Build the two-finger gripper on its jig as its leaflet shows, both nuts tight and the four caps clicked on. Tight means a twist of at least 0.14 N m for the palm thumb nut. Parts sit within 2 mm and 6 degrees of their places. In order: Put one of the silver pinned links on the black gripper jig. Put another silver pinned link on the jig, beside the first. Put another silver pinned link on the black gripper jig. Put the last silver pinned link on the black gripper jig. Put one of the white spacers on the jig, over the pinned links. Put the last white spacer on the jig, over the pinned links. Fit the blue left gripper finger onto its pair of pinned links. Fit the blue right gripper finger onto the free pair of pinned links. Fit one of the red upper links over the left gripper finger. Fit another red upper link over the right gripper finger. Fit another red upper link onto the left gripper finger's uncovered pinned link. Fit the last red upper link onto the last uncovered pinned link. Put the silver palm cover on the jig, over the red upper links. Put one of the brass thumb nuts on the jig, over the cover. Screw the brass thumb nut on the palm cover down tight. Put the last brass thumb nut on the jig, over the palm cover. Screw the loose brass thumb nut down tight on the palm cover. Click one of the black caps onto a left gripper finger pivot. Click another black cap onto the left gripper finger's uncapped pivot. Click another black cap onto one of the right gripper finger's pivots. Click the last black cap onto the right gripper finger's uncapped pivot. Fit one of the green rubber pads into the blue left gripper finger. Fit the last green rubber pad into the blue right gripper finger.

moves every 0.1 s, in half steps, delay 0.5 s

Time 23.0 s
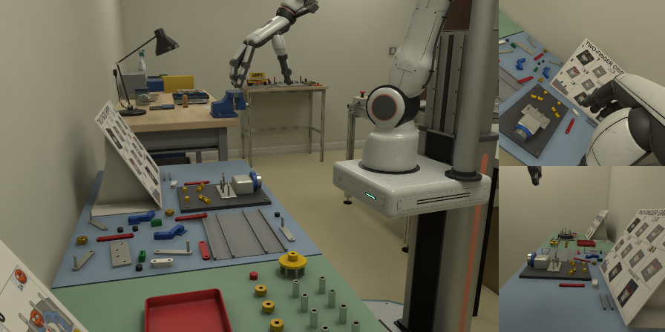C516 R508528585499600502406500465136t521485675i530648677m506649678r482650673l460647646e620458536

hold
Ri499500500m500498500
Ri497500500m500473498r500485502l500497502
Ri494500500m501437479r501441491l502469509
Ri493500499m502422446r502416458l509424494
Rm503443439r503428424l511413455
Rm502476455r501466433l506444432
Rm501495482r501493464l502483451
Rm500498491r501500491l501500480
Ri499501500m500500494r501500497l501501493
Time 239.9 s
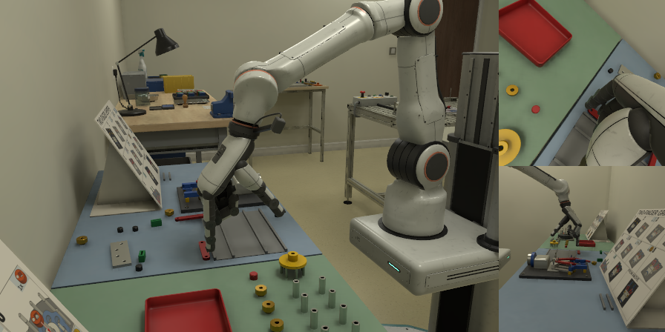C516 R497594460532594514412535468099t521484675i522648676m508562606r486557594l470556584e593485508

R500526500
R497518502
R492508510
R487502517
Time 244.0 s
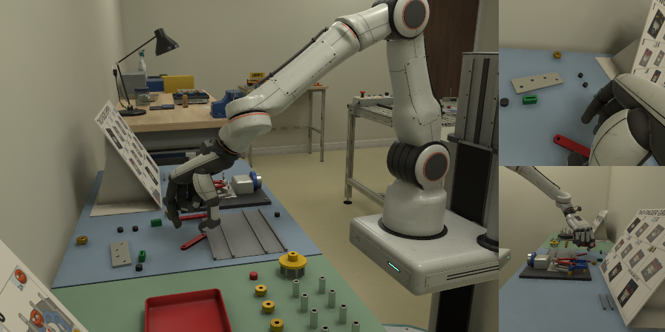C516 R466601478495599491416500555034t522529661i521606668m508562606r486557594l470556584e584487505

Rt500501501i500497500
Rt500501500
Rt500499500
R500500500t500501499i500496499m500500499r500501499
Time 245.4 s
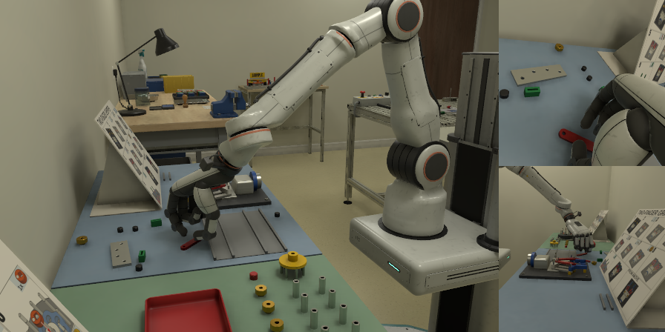C516 R466609477494599492417500555010t524544655i525589657m509562605r486557594l470556585e580488503

Rt500502500i500498500
Rt500505500i500495500
Ri500495500
Rt500504500i501494500
Ri501494500
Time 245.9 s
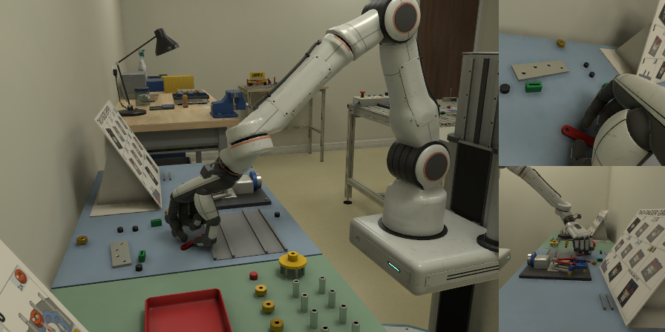C516 R466612477494599492417500555010t524544655i525589657m509561605r486557594l470556585e579489502

Rt500502500i501494500
Rt500503499i500494499
Rt500500499i500498499r500500499
Rt501503498i501496497m500500498r500500497l501500498
Rm500500496r500500496l501500496
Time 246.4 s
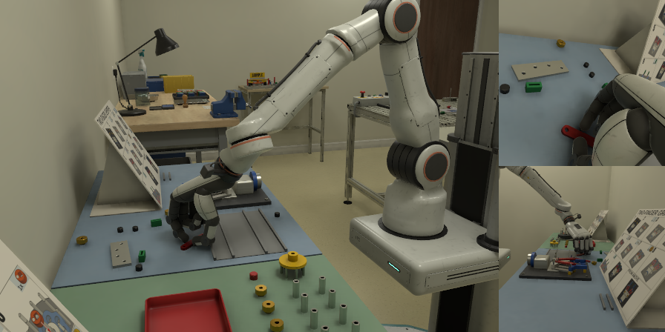C516 R466612477494599492417500555002t524549655i525584657m509561605r486557594l470556585e579489502

Rt501506497i501494497m500500495r500500496
R501494502m500500495r500500496l500500496
R501486502t501507497i501493497m500500495r500500496l500501496
R501480502t501508497m500500496r500500496
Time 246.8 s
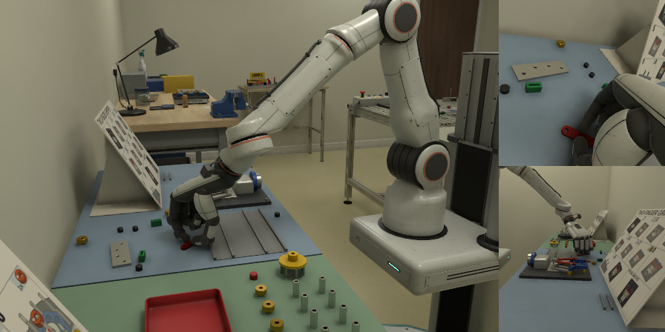C516 R466612477494599492417500555000t524549655i526581657m509561605r486557594l470556585e579489502

R503478501i501492496m500500496r499501496l501501497
R503486501t500509496i501491496m500500496r499501496l500501497
hold
Rt501510495i502490495m500501496r500501497l500501497
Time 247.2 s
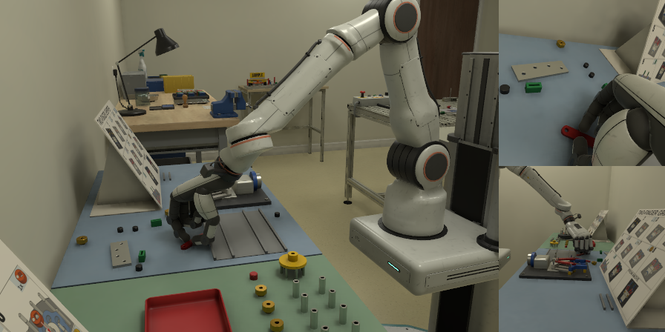C516 R466611477494599492417500555000t525549655i526581657m509562599r486557589l470556580e579488502

hold
R501496502m500501497r500502498l500501498
R501484509500502500500
R498468520500504500500m500501498r499502498l500501499
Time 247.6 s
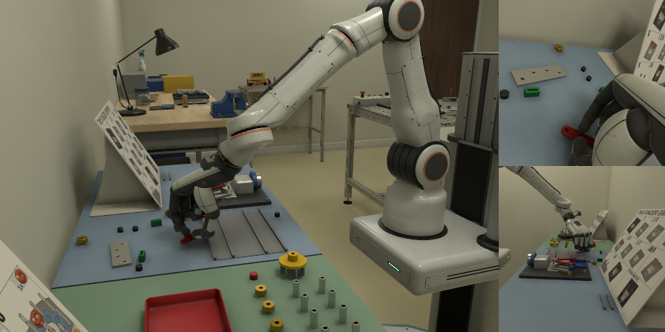C516 R466608477494599492417500555000t524549655i526581657m509562593r486558583l469558576e581488503

R497462552498510501500
R497466585497516502500
R500472604496520500500
R505474616496522500500
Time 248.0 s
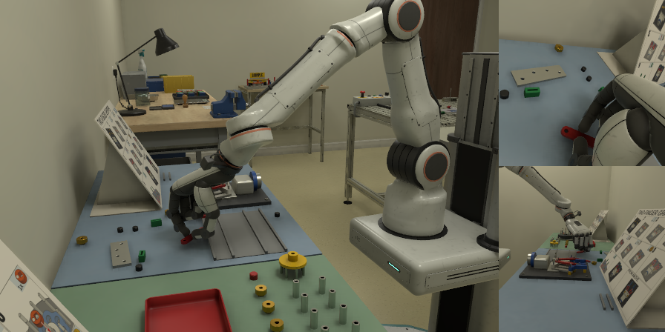C516 R466606478494599492417500556001t524549655i526580657m509563590r486559581l469559573e582488503

R511474618497524502500
R518474617498524504500
R524474615499524503500
R526474611499524503500
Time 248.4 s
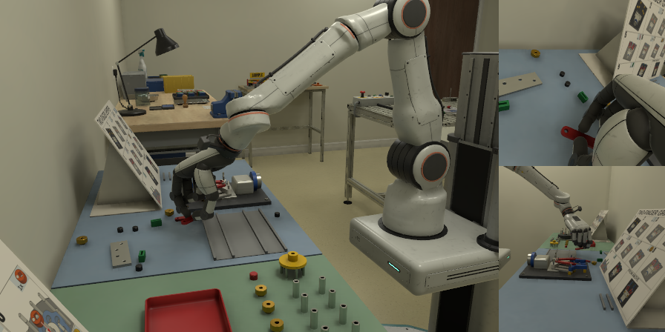C516 R466599494493599490423501564001t524549655i526580657m509564589r485560580l469560573e587486508

R526480597499522503500
R525488577501518502500
R519496552503512501500
R513502535502508499500
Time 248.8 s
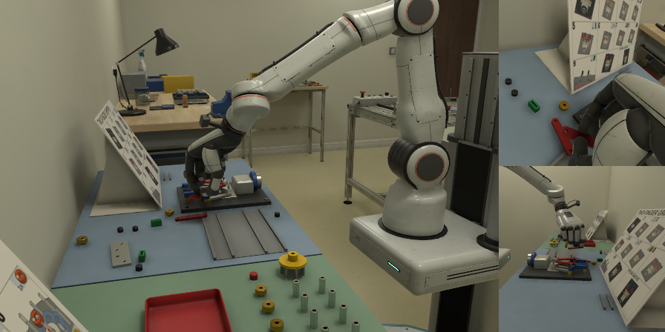C516 R469594520489599488436502577001t524550655i526580657m509564589r485560580l469560573e595484513

R507506519502504499500
R503508508
hold
R500502500
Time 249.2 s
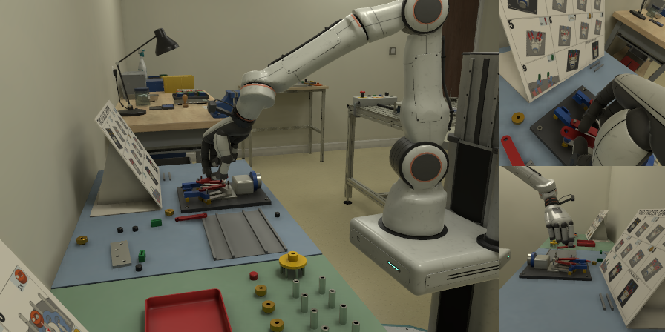C516 R474591537485598488446502584001t524550655i526580657m509564589r485560580l469560573e600484514

hold
hold
R500502500500506500500
R497506499500510500500
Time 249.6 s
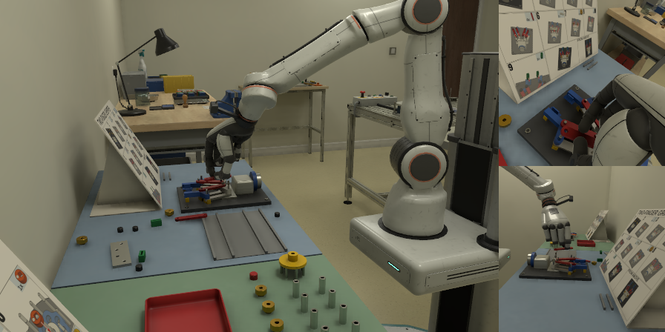C516 R475592540485598489448502585001t524550655i526580657m509564589r485560580l469560573e600484514

hold
hold
hold
R503502501
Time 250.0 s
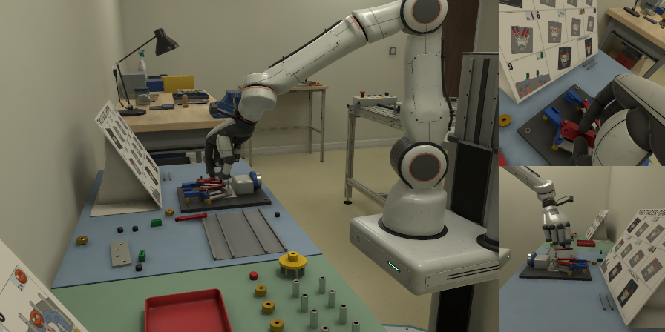C516 R475593540485598489449502586001t524549655i526580657m509564589r485560580l469560573e599484514

R504506500500498500500
R503508501
R503506501
R503504501
hold
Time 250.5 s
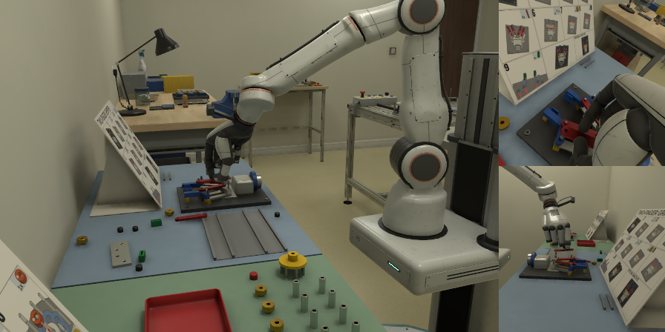C516 R474593540485598490452502588001t524549655i526580657m509564589r485560580l469560573e598484514

hold
R498498501498498504500
R498496501497496507500
R501500502498498504500
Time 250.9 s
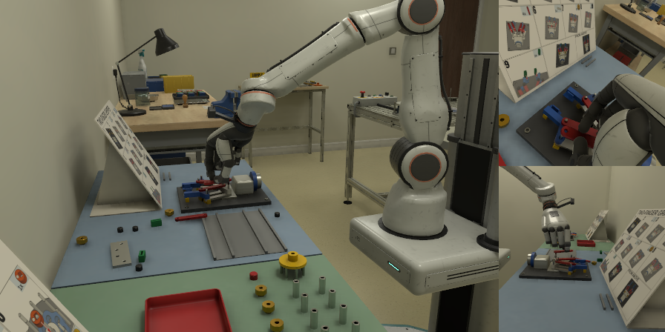C516 R475595540485598489451502587001t524549655i526580657m509564589r485560580l469560573e597484514

R501504502
R500504500
hold
hold
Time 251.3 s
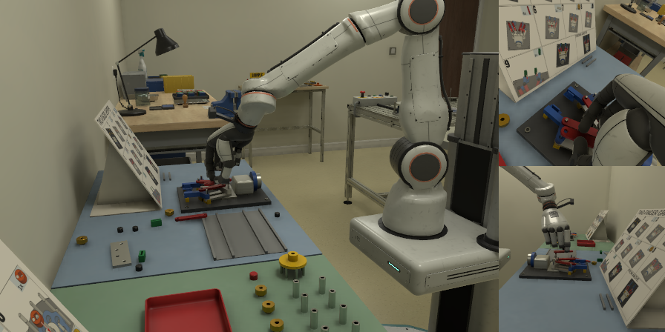C516 R474595540484598489450502587001t524549655i526580657m509564589r485560580l469560573e598484514

hold
hold
R502500499500498500500
hold
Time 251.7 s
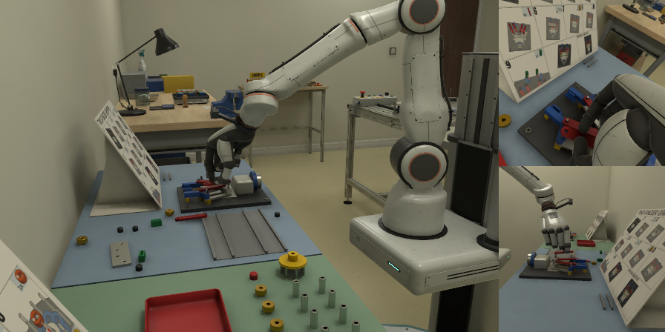C516 R474596540483598488450502586001t524549655i526580657m509564589r485560580l469560573e598484514

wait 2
R501500502496500505500
R501502502495500508500
R503506501496500505500
R502508499
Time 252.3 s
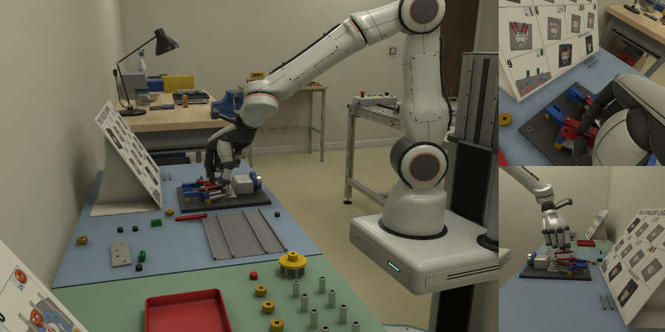C516 R474596540483598488449502586001t524549655i526580657m509564589r485560580l469560573e598484514

R500506500502502499500
R498504501503502498500
R500502500502500496500
R502502499502496496500
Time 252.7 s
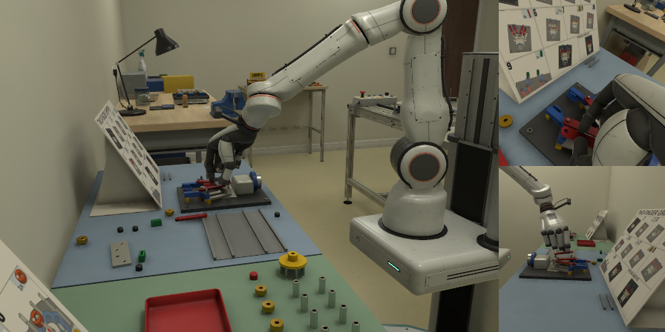C516 R474597540480597485449502586001t524549655i526580657m509564589r485560580l469560573e599484514

R502502499502498496500
R500502500502502496500
R500504500
R502506499500500500500
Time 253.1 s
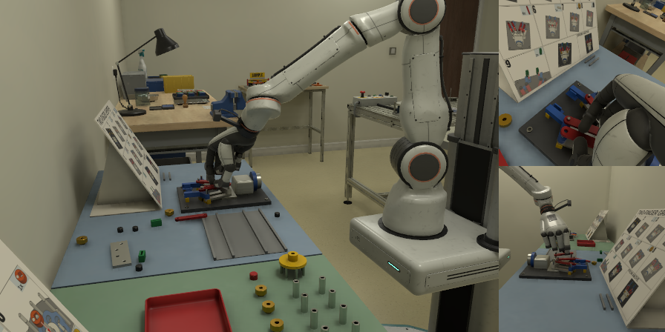C516 R474598540481597486449502586001t524549655i526580657m509564589r485560580l469560573e598484514

hold
hold
hold
R500502500
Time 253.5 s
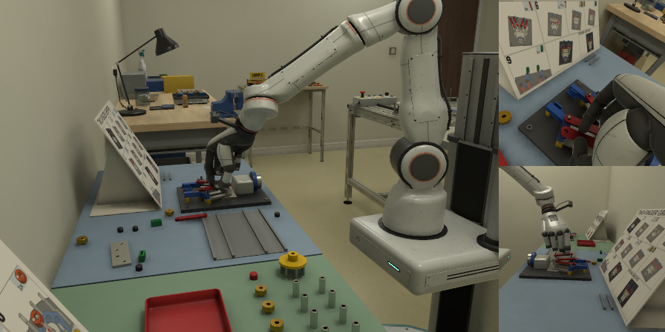C516 R474599540483598488449502586001t524550655i526580657m509564589r485560580l469560573e596484514

R500504500502500499500
R500504500
R500502500
R500502500
hold
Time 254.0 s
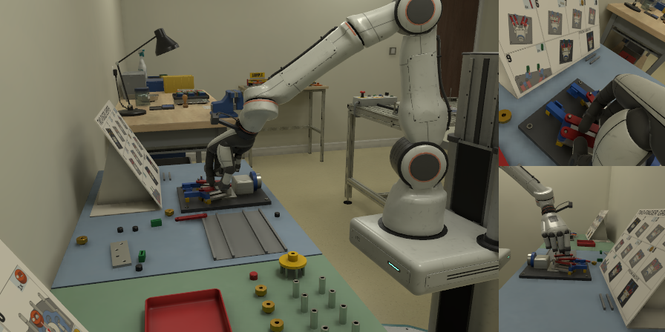C516 R474599540483598488449502586001t524550655i526580657m509564589r485560580l469560573e596484514

hold
hold
Rt501505498i501495497
Rt501500500i500499500
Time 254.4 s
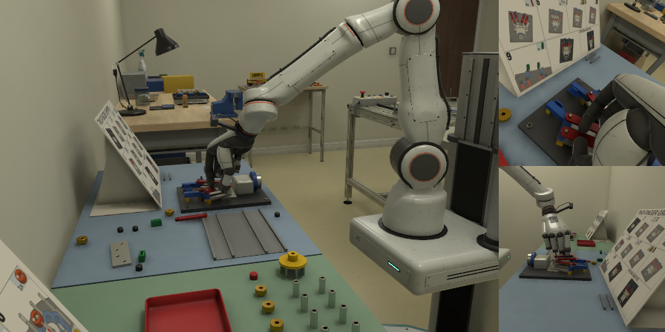C516 R474600540484598488449502586001t524549655i526580657m509564589r485560580l469560573e595484514

Rt500499500i500501500
Rt500498500i500502500
Rt500497500i500503500
Rt500497500i499505500m500499505r500498503l500499502
Rt500499500m500498510r500499505l501497507
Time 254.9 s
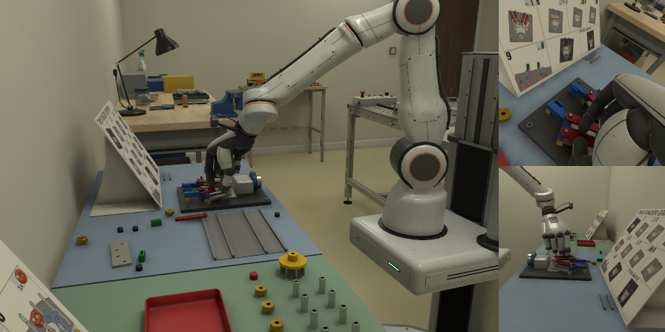C516 R474601540484598488449502586001t524549655i526580657m509564589r485560580l469560573e595484514

Ri499503499m500498510r500499505
Rt500501500m500500503r500499503
Rm500500503r500500503l501500502
R503492501r500500503l501500502
